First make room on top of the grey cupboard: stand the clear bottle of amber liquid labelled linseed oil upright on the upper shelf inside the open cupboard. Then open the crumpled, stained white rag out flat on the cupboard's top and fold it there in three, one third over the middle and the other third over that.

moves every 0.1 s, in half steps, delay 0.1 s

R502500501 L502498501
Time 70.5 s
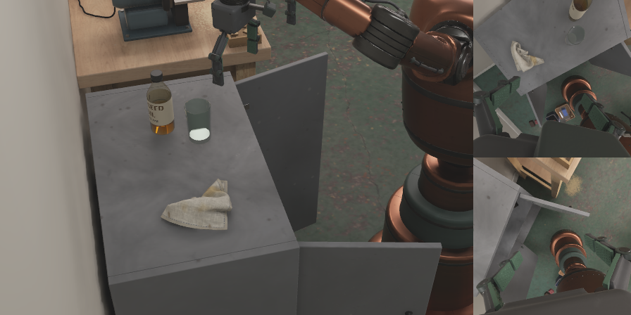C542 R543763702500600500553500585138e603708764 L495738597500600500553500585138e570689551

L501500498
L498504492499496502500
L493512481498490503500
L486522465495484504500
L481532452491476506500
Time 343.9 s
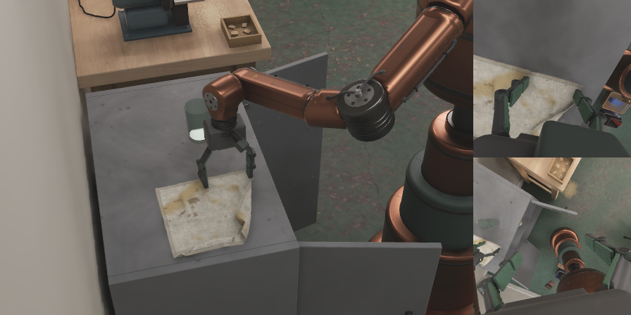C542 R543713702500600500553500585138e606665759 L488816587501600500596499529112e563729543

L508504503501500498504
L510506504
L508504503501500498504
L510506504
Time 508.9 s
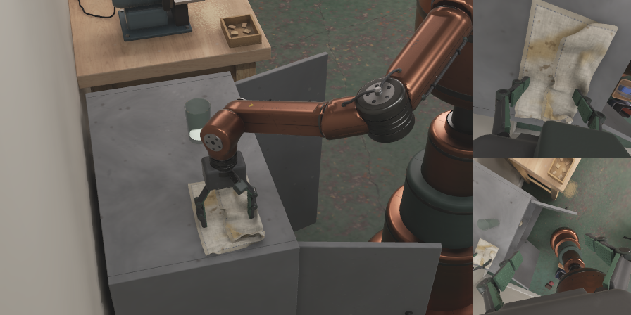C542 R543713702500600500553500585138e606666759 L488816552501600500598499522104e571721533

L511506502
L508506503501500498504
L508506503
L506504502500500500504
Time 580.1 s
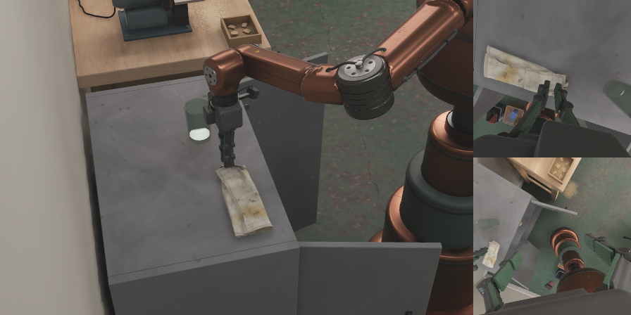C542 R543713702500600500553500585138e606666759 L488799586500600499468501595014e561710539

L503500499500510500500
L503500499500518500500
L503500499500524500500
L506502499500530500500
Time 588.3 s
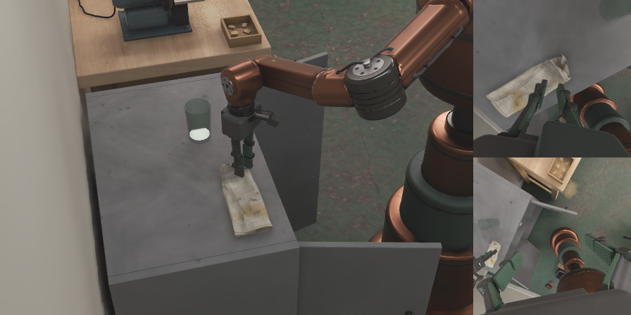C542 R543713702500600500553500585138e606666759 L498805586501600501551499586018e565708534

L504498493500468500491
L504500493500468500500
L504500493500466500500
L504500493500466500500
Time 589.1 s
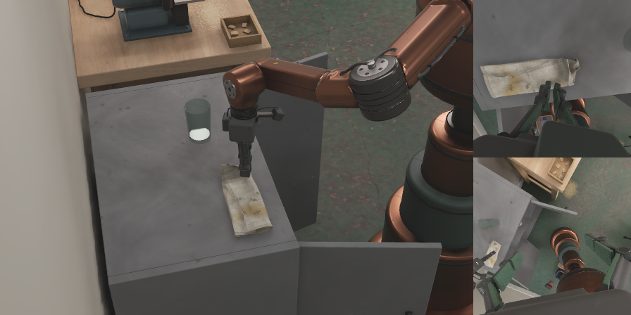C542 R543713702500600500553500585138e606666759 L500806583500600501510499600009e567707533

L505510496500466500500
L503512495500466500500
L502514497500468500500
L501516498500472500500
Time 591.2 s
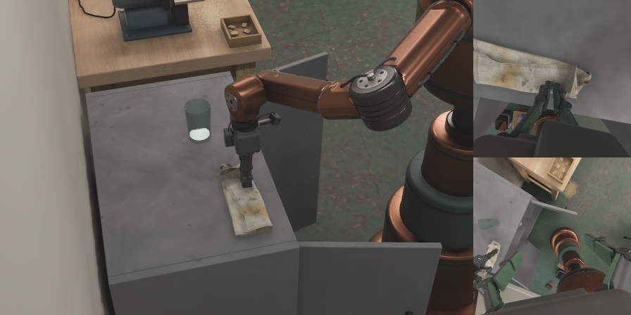C542 R543713702500600500553500585138e606666759 L500814583500600501482499598009e568714534

L498504511500500500508
L500504512
L501504513500500500514
L501506513
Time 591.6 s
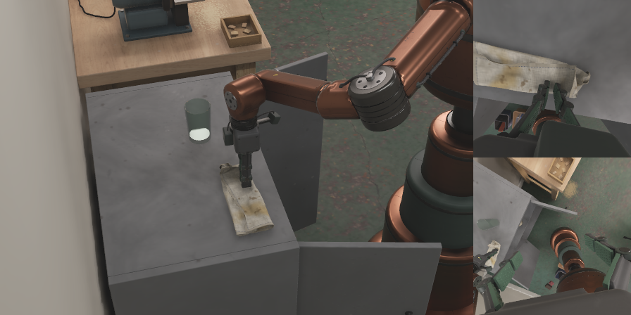C542 R543713702500600500553500585138e606666759 L499813584500600501482499598017e567715534

L501506513500500500510
L500506512
L500506512500500500509
L500506512
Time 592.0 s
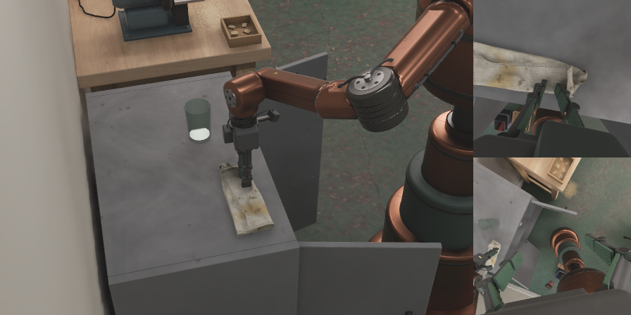C542 R543713702500600500553500585138e606666759 L499813586500600500482500598033e566716535

L500506512500500500509
L500506512
L500506512500500500508
L500506512
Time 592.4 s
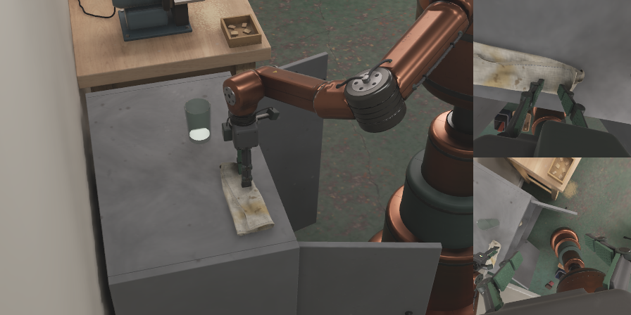C542 R543713702500600500553500585138e606666759 L498813588500600500482500598049e565717536

L501506510501500498507
L501506510
L501506510500500500507
L501506513
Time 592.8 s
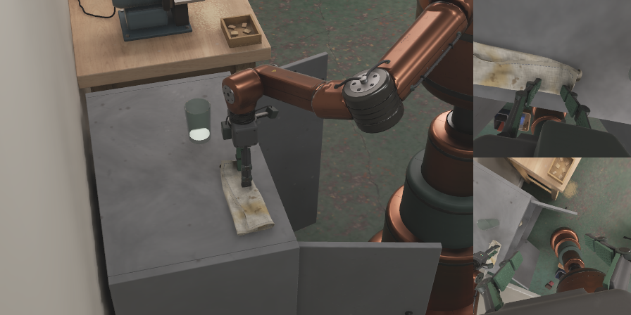C542 R543713702500600500553500585138e606666759 L498814590500600500482500598064e565718537

L500506512500500500506
L500506512
L499506509500500500505
L501506510
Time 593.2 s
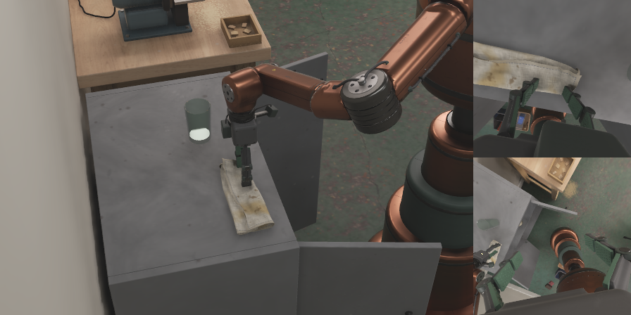C542 R543713702500600500553500585138e606666759 L498814592500600500482500598082e564720538

L501506510500500500505
L501506510
L500504507502500501505
L501504506
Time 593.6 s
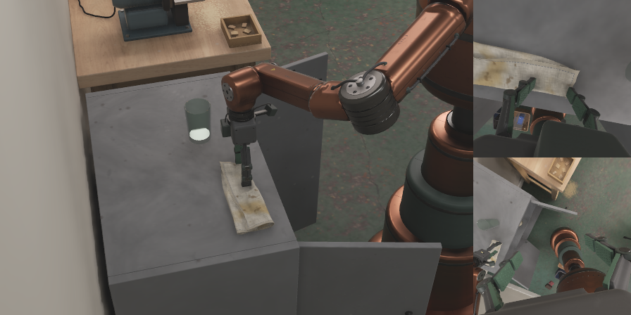C542 R543713702500600500553500585138e606666759 L498815593500600499482501598092e563721539

hold
L502504501
hold
hold
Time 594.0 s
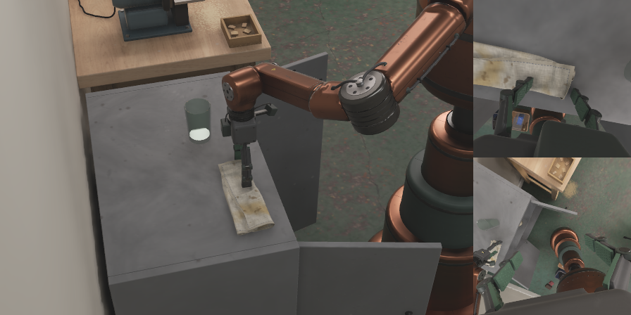C542 R543713702500600500553500585138e606666759 L498815593500600500482500598096e563721539

hold
hold
L500494500501500498504
L500484500
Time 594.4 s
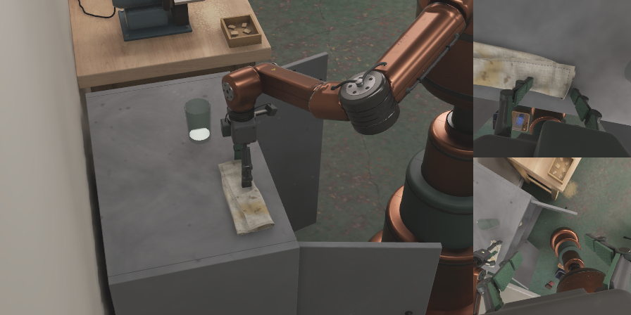C542 R543713702500600500553500585138e606666759 L498815593500600499482500598096e563721539

L500466500
L500452500
L501438498501498503500
L502430497501498503507
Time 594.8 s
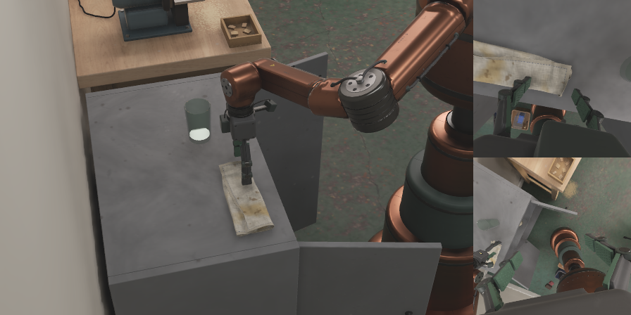C542 R543713702500600500553500585138e606666759 L498808593500600500482500598100e563716538

L510428492500498504500
L516428489498496506506
L525432483498496506500
L531434477498496506504
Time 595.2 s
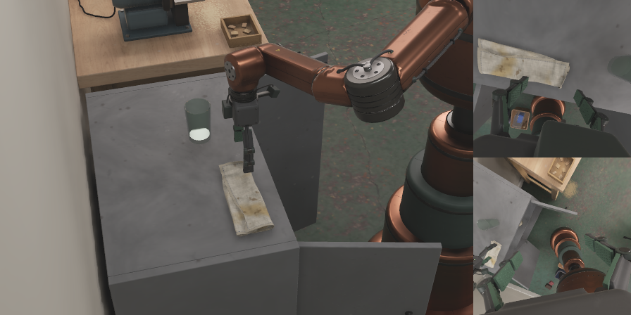C542 R543713702500600500553500585138e606666759 L499797592497600499480500598112e566705533

L534436472500496507500
L534438469500496507505
L532444473497496508500
L528450478497498508500
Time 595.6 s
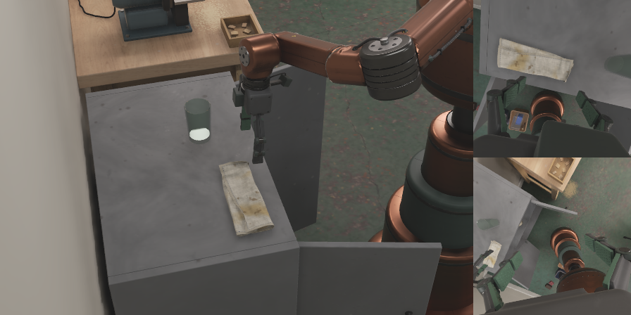C542 R543713702500600500553500585138e606666759 L506784586491600499477499597123e571684529

L526456481497500508505e501314558
L528454478497500508500e501304581
L532452473498498511505
L533452471498498511500
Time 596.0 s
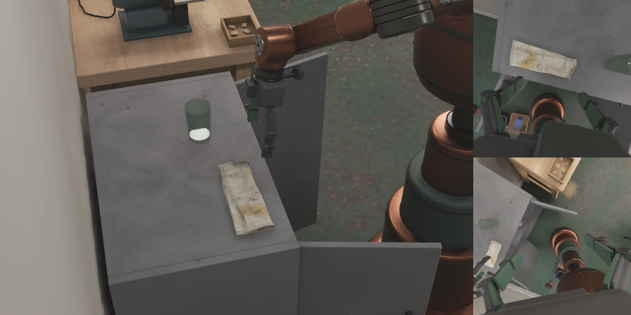C542 R543713702500600500553500585138e606665759 L510777582485599497477500597133e572651541

L533458471499498509504
L527466477498498506500
L521476482
hold
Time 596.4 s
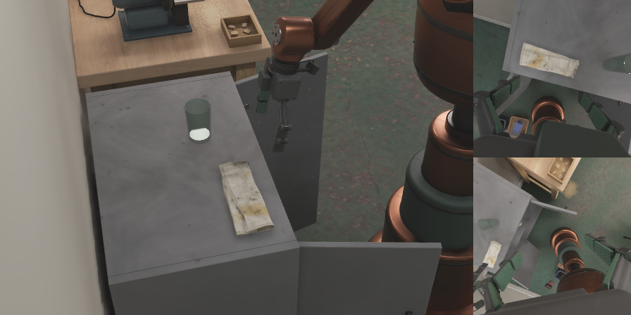C542 R543713702500600500553500585138e606665759 L515770578480598496476499597137e577636550

L507496497500500500500
L503498499
hold
hold
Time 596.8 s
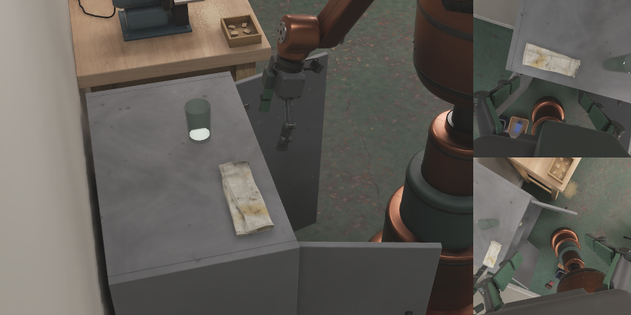C542 R543713702500600500553500585138e606665759 L516769577480598496476499597138e578635551

hold
L500500500
hold
hold
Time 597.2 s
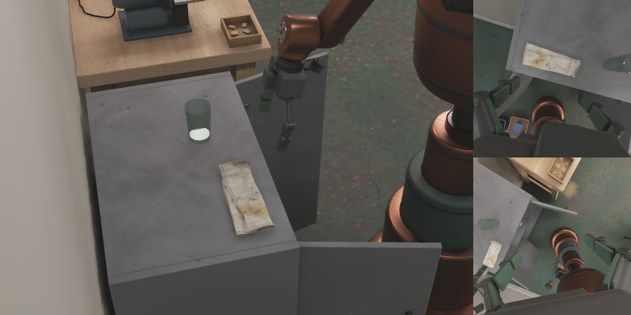C542 R543713702500600500553500585138e606665759 L516769577480598496476499597138e578635551

hold
hold
hold
hold
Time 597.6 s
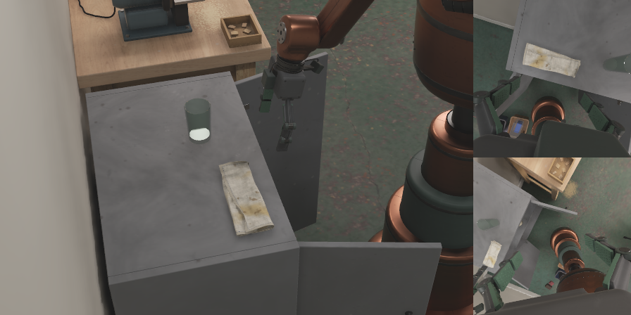C542 R543713702500600500553500585138e606665759 L516770577480598496476499597138e578635551

done
